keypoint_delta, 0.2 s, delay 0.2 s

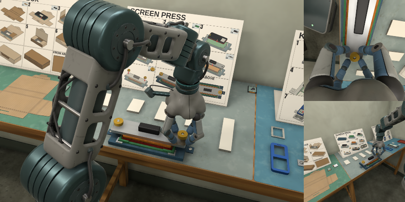R 98 587 627, 0 100 0, 81 0 59, 41, tips 0 -30 157, 30 0 157, 0 30 157, -30 0 157. Camera 647, 1 60 80, 100 -2 0

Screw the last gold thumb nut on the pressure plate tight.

R500500499545501472454500531t500500500i501500500m500500500r500500500
